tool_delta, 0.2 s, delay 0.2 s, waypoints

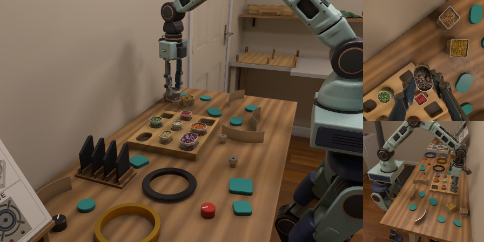R -29 380 1159, 0 100 0, 66 0 75, 38. Base. Camera 496, 0 41 91, 100 0 0

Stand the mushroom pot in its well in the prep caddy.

R481446497500500530491 B500500500
